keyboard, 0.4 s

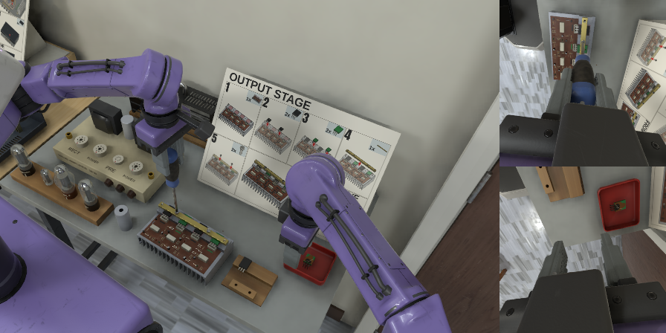R 122 735 422, 0 100 0, 54 0 84, 46. L -130 668 572, 1 100 -1, 61 0 79, 29. Base. Camera 1709, 3 76 65, 100 -4 0

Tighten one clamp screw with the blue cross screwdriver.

L> r11 s1 q25 x29
